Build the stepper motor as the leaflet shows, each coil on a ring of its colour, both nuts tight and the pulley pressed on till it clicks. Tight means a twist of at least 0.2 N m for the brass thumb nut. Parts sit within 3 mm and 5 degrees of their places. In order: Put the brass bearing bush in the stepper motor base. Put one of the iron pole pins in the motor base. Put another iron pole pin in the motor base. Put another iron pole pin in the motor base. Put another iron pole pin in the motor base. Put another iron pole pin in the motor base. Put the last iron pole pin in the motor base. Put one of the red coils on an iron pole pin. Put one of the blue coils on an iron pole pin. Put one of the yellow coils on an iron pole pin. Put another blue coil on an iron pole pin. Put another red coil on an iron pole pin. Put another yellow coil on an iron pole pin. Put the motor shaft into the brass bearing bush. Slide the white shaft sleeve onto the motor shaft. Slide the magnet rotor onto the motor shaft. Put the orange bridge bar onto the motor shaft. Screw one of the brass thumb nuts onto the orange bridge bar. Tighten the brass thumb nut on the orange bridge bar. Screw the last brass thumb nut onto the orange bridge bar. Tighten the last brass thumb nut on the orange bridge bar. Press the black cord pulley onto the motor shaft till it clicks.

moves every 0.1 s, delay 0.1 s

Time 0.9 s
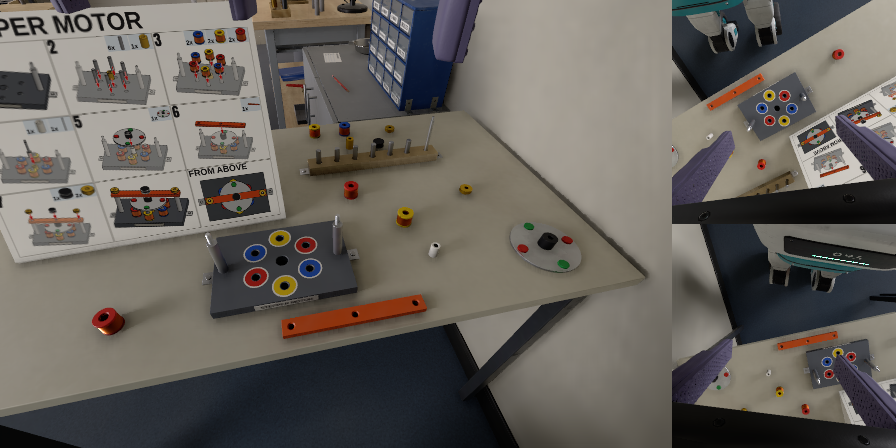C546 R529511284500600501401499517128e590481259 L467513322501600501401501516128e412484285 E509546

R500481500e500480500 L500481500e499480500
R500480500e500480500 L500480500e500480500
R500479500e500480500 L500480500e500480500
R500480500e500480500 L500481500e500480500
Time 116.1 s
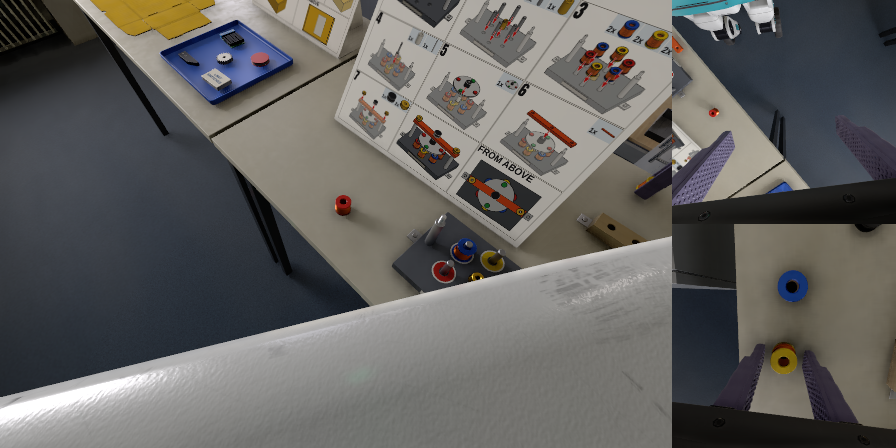C560 R660626344499600500418500442048e629537279 L435510304501600501403501476128e398479249 E486560

hold
R500500500500500500470
R499498500
R496489497
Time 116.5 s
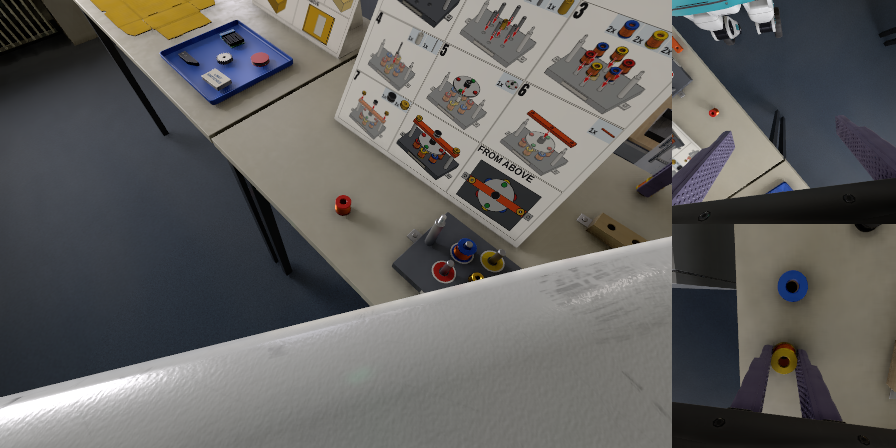C560 R660626344499600500418500442029e629537279 L435510304501600501403501476128e398479249 E486560

R490479493
R478477483500501501500
R468479474500502501500
R461484469499502501500
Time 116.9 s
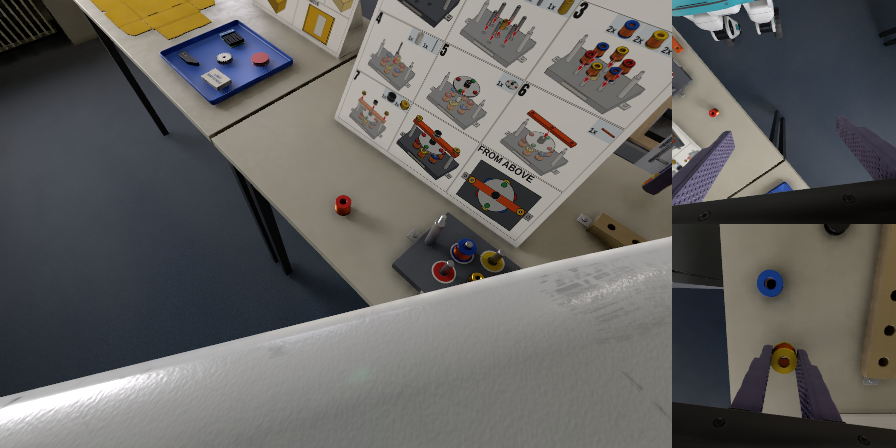C560 R653618339500600501418500443029e633535271 L435510304501600501403501476128e398479249 E486560

R457489468499502501500e507500462
R455492469499502501500e506503466 Le500502500
R454492470499502501500e502503471
R452492472499502501500
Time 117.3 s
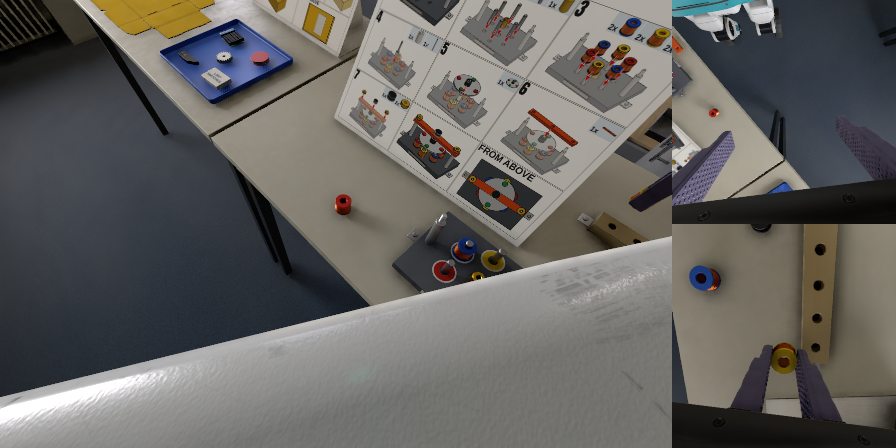C560 R634613326500600501416501446029e637534253 L435510304501600501403501476128e398479249 E486560

R451492474499502501500
R450493476499502501500
R449495478499502502500
R448494482499502502500
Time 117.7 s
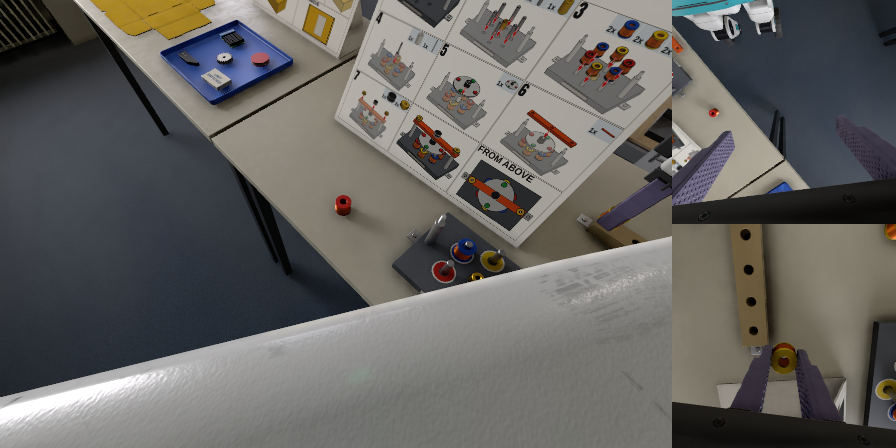C560 R613610315500600502414501448029e638534245 L435510304501600501403501476128e397479249 E486560

R447493485499502501500e499501514
R445493486e498503521
R445494487499502501500
R447497487
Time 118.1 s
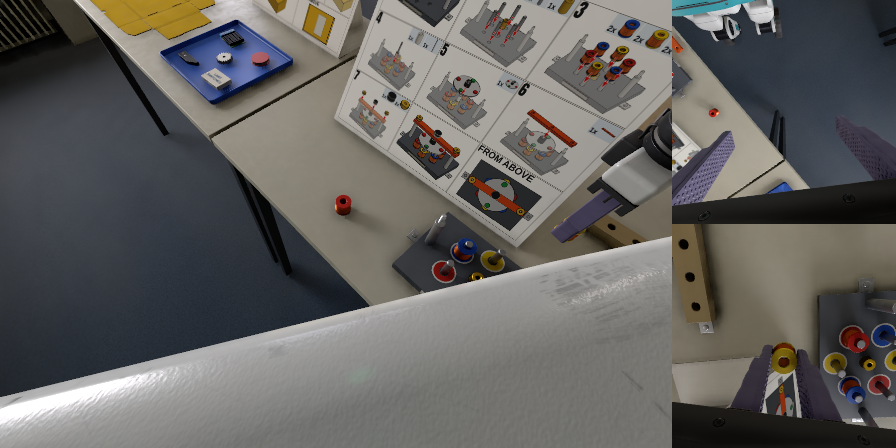C560 R589607308500600501413501450029e638534249 L435510304501600501403501476128e398479249 E486560

R449501488499502501500
R462508491
R477513494
R490510497
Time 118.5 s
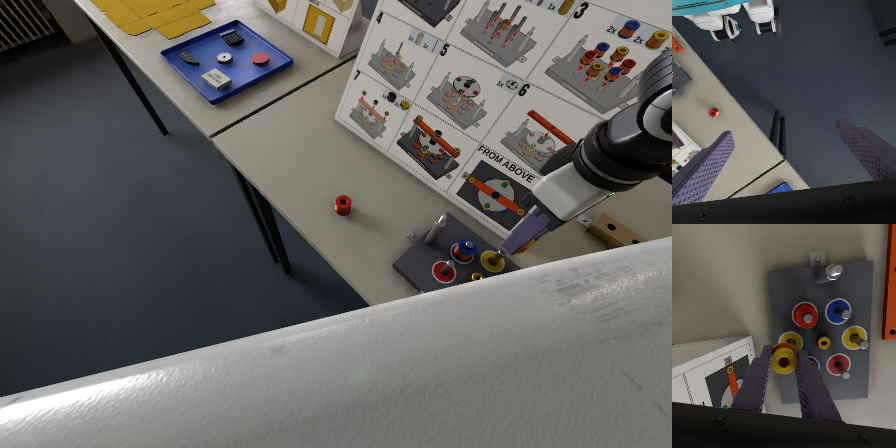C560 R570608304500600501412500453029e635534265 L435510304501600501403501476128e398479249 E486560

R497503499
hold
hold
R500500500
R500502501
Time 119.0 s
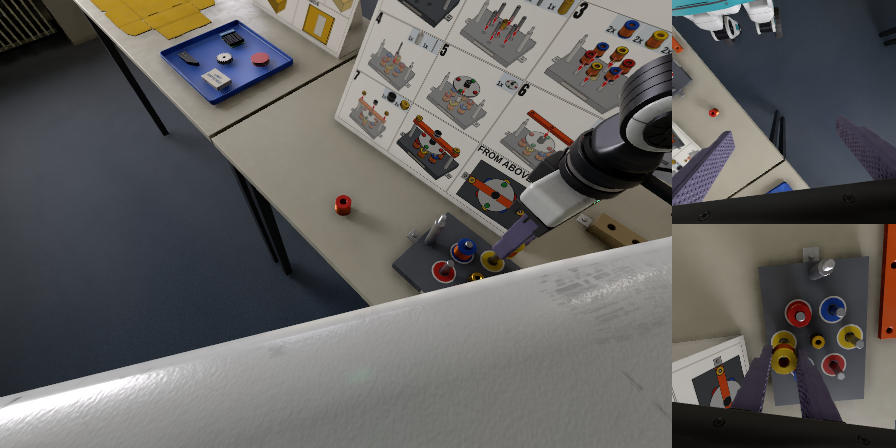C560 R569610303499600501412499453029e634534267 L435510304501600501403501476128e397479249 E486560

R500504501
R500504500
R500504500
R500505500
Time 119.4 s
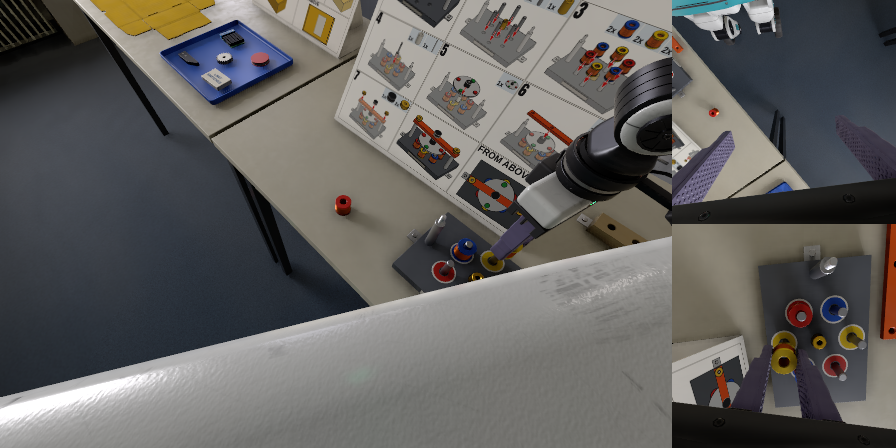C560 R569612304499600501412499453029e634534268 L435510304501600501403501476128e397479249 E486560

R500505499
R500504499
R500504500
R499504500
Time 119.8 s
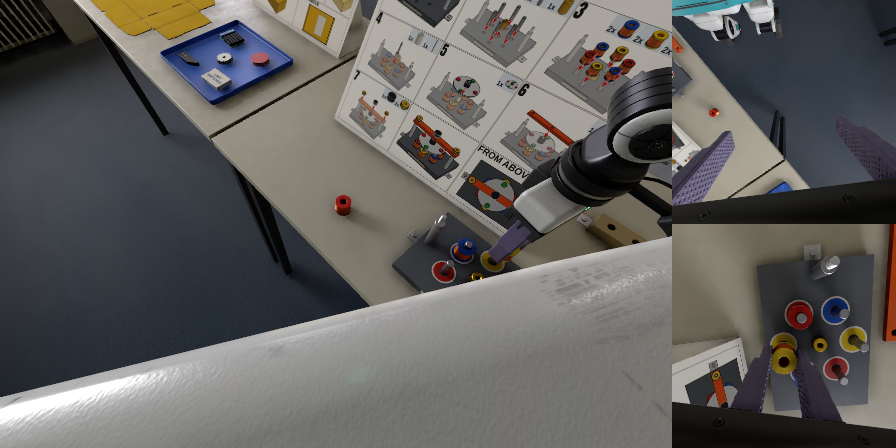C560 R569614303499600500412499453029e634534268 L435510304501600501403501476128e397479249 E486560

R499504500
R500503500
hold
hold
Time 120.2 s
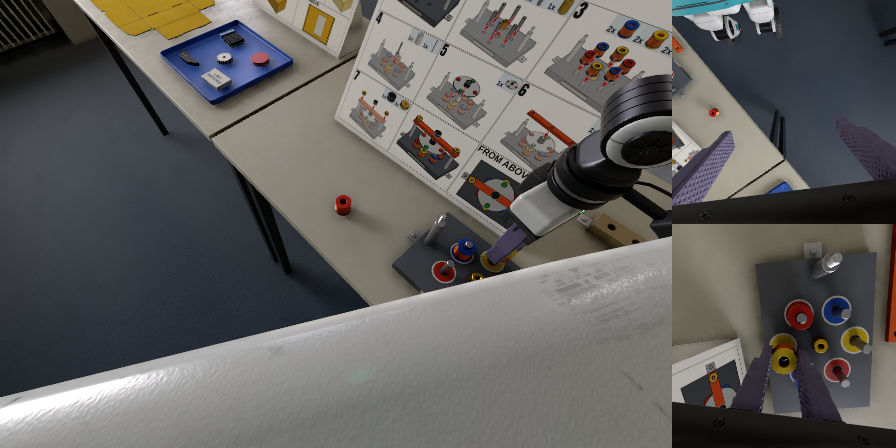C560 R569615303499600500412499453029e634534269 L435510304501600501403501476128e397479249 E486560

R500509500
R500517499
R500516499
R500511500500500500515
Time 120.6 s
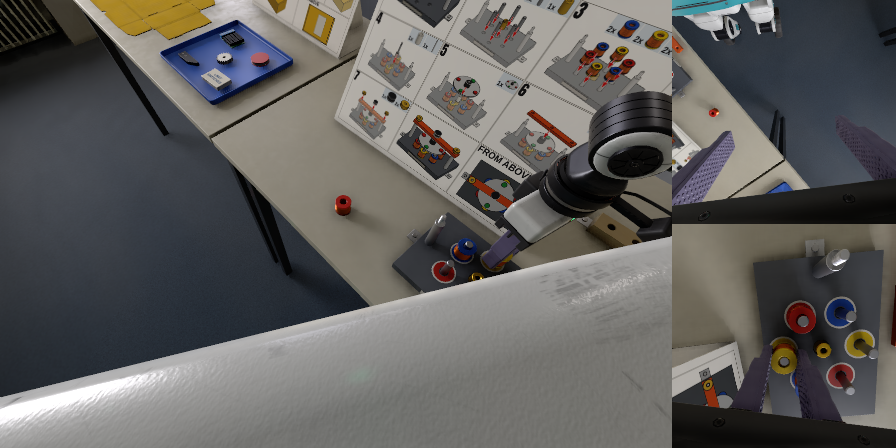C560 R569620303499600500412499453029e633535270 L435510304501600501403501476128e397479249 E486560

R500506500500500500512
hold
hold
R500498500
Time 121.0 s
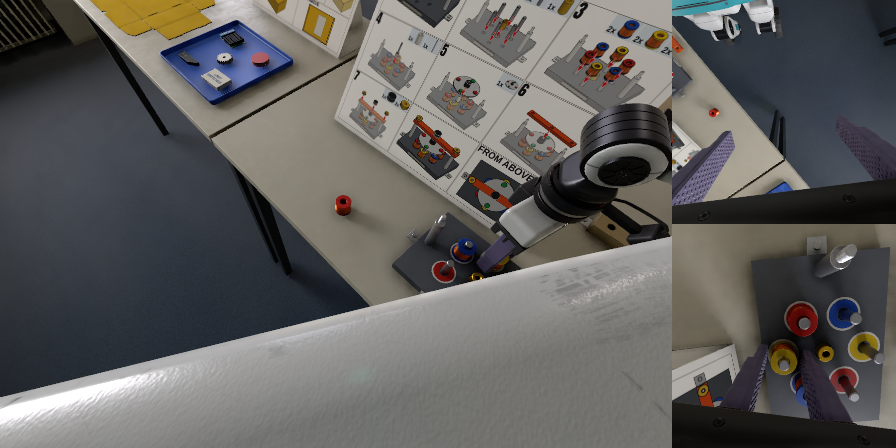C560 R569622303499600500412499453041e633535270 L435510304501600501403501476128e397479249 E486560

R500487500
R503477500
R516475501
R532479501500500500507
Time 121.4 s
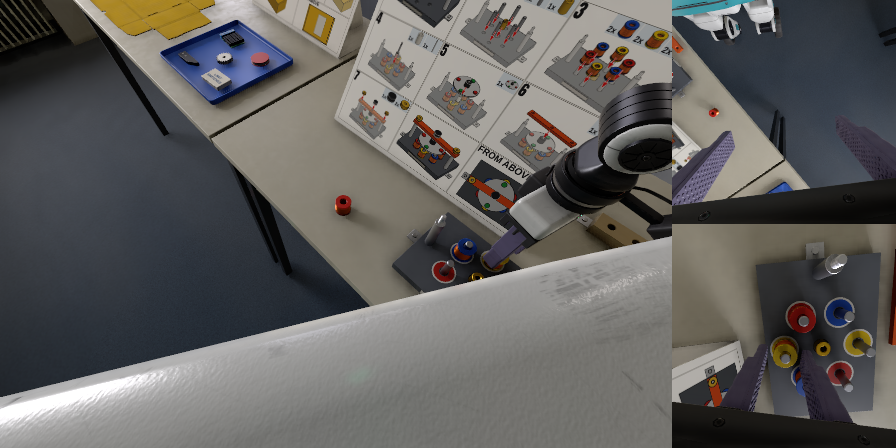C560 R570616303499600501412499453041e634535268 L435510304501600501403501476128e398479249 E486560

R545488501e509499453
R552497502e506502452 Le500502500
R555500504e502502458
R556501506e500501467
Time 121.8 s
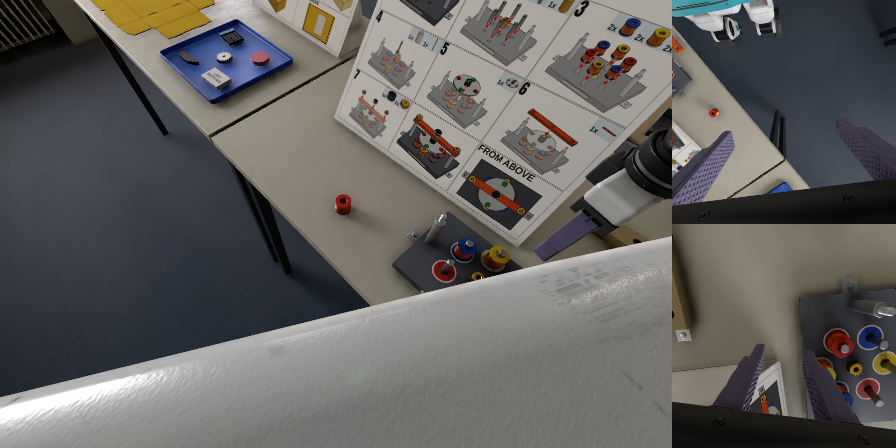C560 R590611304498600501412499453048e638534249 L435510304501600501403501476128e398479249 E486560

R556501506e499500475
R555501507e498500482
R554501509e499500490
R554501511e500499497
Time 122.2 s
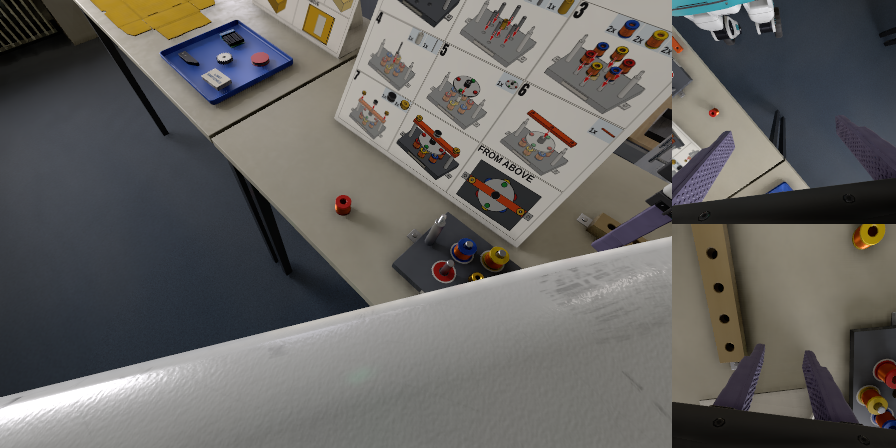C560 R615611307498600500412498453048e637534237 L435510304501600501403501476128e397479249 E486560

R553499515e500500505
R552498518e501501512
R551499520e501500519
R550501522e501500524
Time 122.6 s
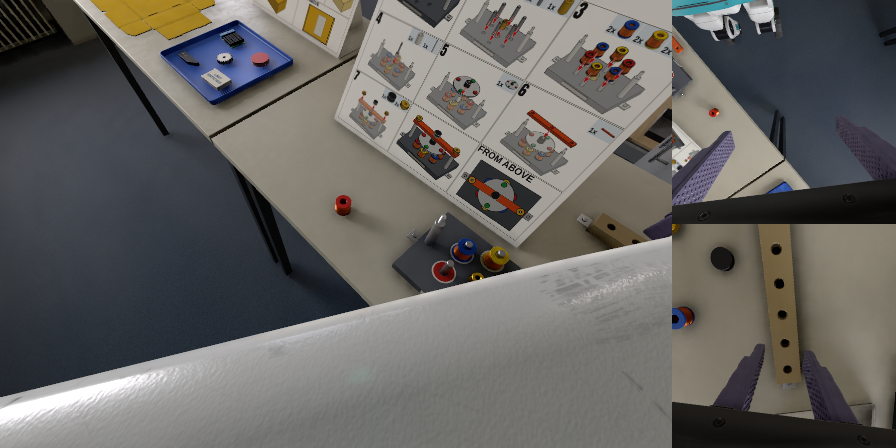C560 R638611313498600500412498453048e638534238 L435510304501600501403501476128e397479249 E486560

R550501523
R550502524
R548506523
R544510520
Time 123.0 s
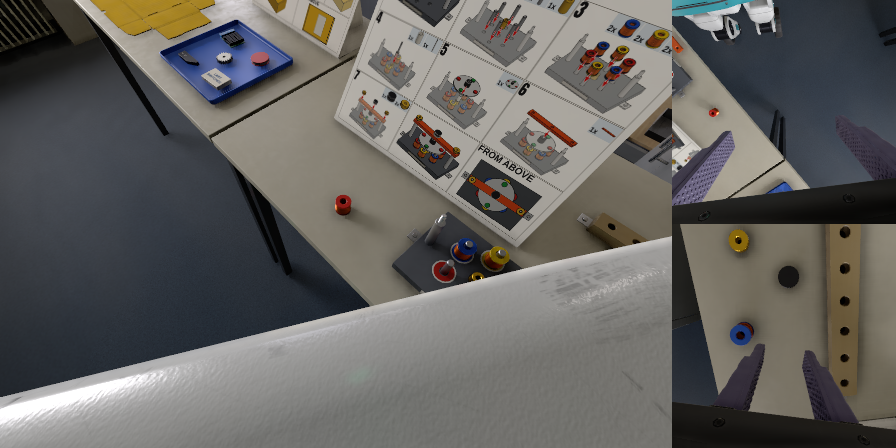C560 R660612323498600500412498453048e638534251 L435510304501600501403501476128e397479249 E486560

R532514514
R518516509
R508511504
hold
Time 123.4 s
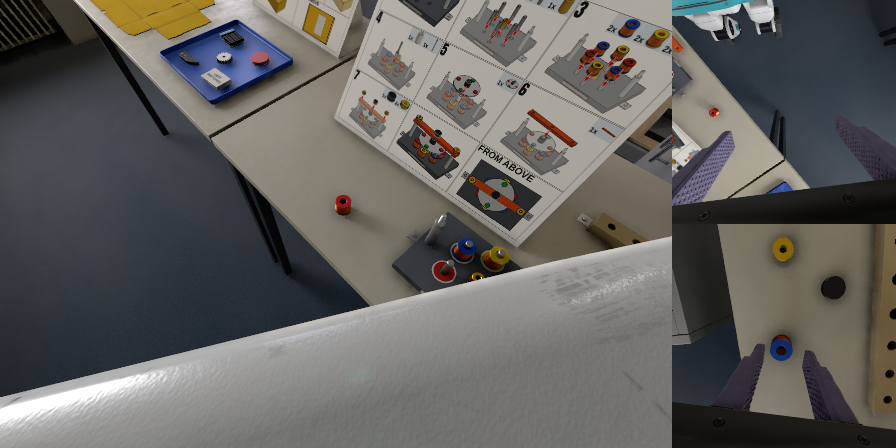C560 R672618327498600500412498453048e635534264 L435510304501600501403501476128e397479249 E486560

R500500501
hold
hold
hold
R500511500
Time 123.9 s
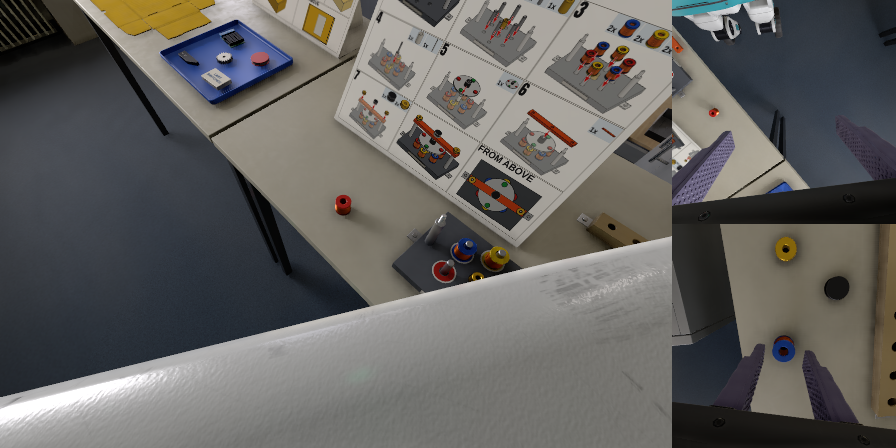C560 R672618328499600501412499453048e635534265 L435510304501600501403501476128e398479249 E486560

R500522500
R501521501
R500514500
R500506500
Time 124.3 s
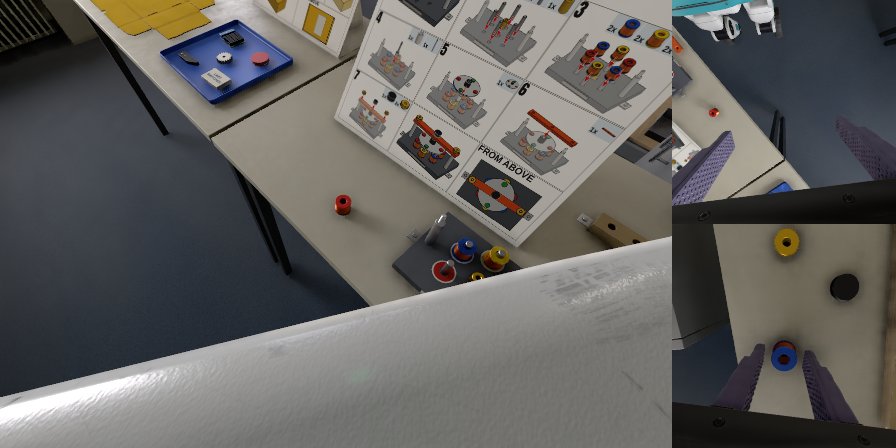C560 R672625328499600500412499453048e634535267 L435510304501600501403501476128e397479249 E486560

hold
R500500500
R500500500500500500460
R500500500500501500460
R500500500500500500460
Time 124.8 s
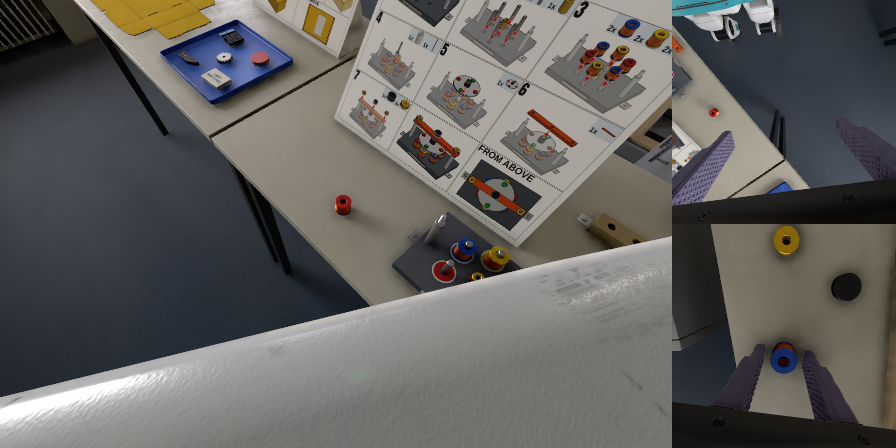C560 R673626328499600501412499453048e634535268 L435510304501600501403501476128e398479249 E486560

hold
R500500500500500500460
R500500500500500500470
R499499499
